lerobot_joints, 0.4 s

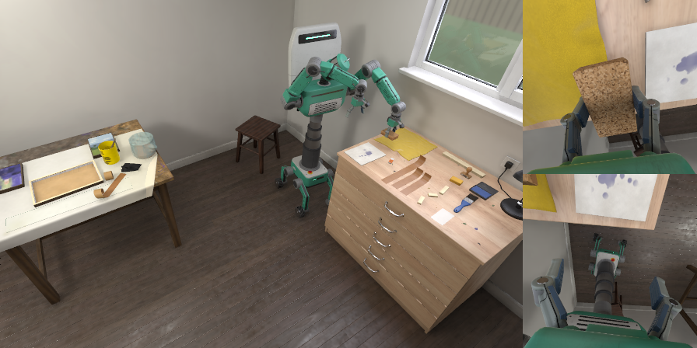R joints 157 -10 46 88 -11 -69 50, 399 45 1136, 0 0 -100, 0 -100 0, 116. L joints 142 -12 -10 91 20 -54 -4, 553 273 1003, 0 0 -100, 16 -99 0, 60. Torso joints 280. Base. Camera 1940 -1387 2310, -69 32 -66, 41 91 1
{"right_j1.pos": 156.7, "right_j2.pos": -10.5, "right_j3.pos": 45.9, "right_j4.pos": 87.9, "right_j5.pos": -10.5, "right_j6.pos": -68.8, "right_j7.pos": 49.9, "right_grip.pos": 100, "left_j1.pos": 142.4, "left_j2.pos": -12.1, "left_j3.pos": -10.4, "left_j4.pos": 91.0, "left_j5.pos": 19.9, "left_j6.pos": -54.0, "left_j7.pos": -4.1, "left_grip.pos": 52, "t1.pos": 280.0, "forward.pos": 0.0, "left.pos": 0.0, "turn_left.pos": 0.0}

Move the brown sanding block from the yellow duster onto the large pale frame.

{"right_j1.pos": 156.6, "right_j2.pos": -10.5, "right_j3.pos": 45.9, "right_j4.pos": 87.7, "right_j5.pos": -10.5, "right_j6.pos": -68.8, "right_j7.pos": 49.8, "right_grip.pos": 100, "left_j1.pos": 153.6, "left_j2.pos": -12.2, "left_j3.pos": -6.1, "left_j4.pos": 97.6, "left_j5.pos": 16.2, "left_j6.pos": -57.8, "left_j7.pos": 17.0, "left_grip.pos": 35, "t1.pos": 279.8, "forward.pos": 0.0, "left.pos": 0.0, "turn_left.pos": 0.0}
